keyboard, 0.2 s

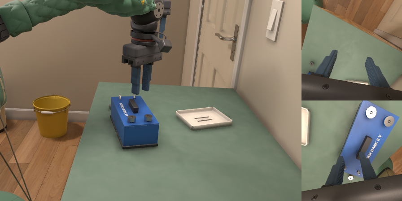R -7 297 819, 0 100 -1, -62 -1 -79, 32. L 17 213 1151, -1 100 0, 96 1 28, 60. Camera 416, 3 38 93, 100 -7 0

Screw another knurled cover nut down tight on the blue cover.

R> a5 f1 w17 q8
